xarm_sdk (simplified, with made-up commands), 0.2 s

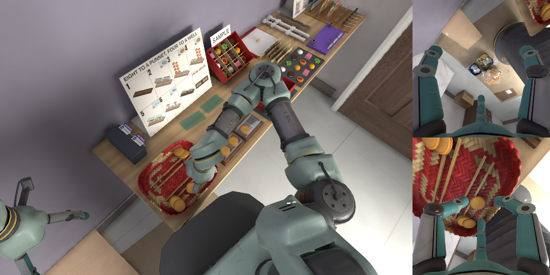R 354 -106 78, 13 1 -99, -98 -17 -13, 54, tips 0 -35 147, 30 17 147, -30 17 147. L 379 304 294, 0 0 -100, 0 -100 0, 142, tips 0 82 147, 71 -41 147, -71 -41 147. Base. Camera 109 100 873, 38 -37 -85, -63 -77 5
right.set_servo_cartesian([353.8, -106.0, 78.3, -172.5, -0.6, -80.0])
right.set_gripper_position(321)
right.move_thumb(0.0, -35.1, 146.6)
right.move_index(30.4, 17.2, 146.8)
right.move_middle(-29.9, 17.3, 146.6)
left.set_servo_cartesian([378.6, 304.0, 293.7, 180.0, 0.1, 0.0])
left.set_gripper_position(850)
left.move_thumb(0.0, 82.0, 146.6)
left.move_index(71.1, -41.0, 146.5)
left.move_middle(-71.1, -41.0, 146.5)
base.move(0.0, 0.0, 0.0)

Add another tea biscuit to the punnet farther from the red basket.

right.set_servo_cartesian([350.5, -82.8, 64.2, -172.0, -0.2, -80.0])
right.set_gripper_position(320)
right.move_thumb(0.0, -35.2, 146.6)
right.move_index(29.8, 17.5, 146.8)
right.move_middle(-29.8, 17.3, 146.6)
left.set_servo_cartesian([378.5, 303.7, 293.5, 180.1, 0.0, 0.0])
base.move(0.0, -0.1, 0.0)
